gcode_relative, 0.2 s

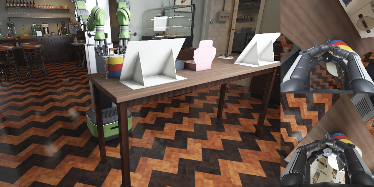R 594 -206 991, 0 -1 -100, -74 67 -1, 0, tips 18 -7 142, 18 1 139, -18 18 146, -18 -17 145. L 590 -26 990, -1 1 -100, 74 -67 -1, 0, tips 18 7 143, 18 -1 140, -18 -16 146, -18 18 146. Base. Camera 1823 -597 1160, -82 46 -34, 49 87 -2

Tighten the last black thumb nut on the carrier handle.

T1 G91 G1 X-0.3 Y0.1 Z0.0
T1 M100 (thumb) -0.9 -2.8 2.7
T1 M100 (index) 0.0 4.5 3.4
T1 M100 (middle) 0.0 3.7 3.3
T1 M100 (ring) 0.0 -3.9 3.7
T2 G91 G1 X-0.4 Y0.3 Z0.2
T2 M100 (thumb) 0.0 3.6 2.1
T2 M100 (index) 0.0 -4.0 2.9
T2 M100 (middle) 0.0 -4.4 3.2
T2 M100 (ring) 0.0 3.3 3.3
